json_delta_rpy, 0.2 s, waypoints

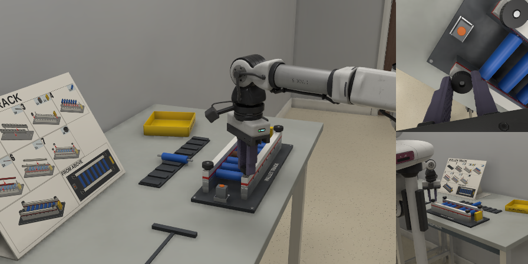R 659 78 907, 0 0 -100, 39 -92 0, 26. Base. Camera 812 1077 1354, -4 -94 -34, -100 4 -1

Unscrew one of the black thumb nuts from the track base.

{"arm": {"position": {"x": -0.2, "y": 0.8, "z": -0.1}, "rotation": {"roll": 0.0, "pitch": 0.0, "yaw": 32.0}, "grip": 0.00}, "base": {"forward": -0.1, "left": 0.0, "turn_left": 0.0}}
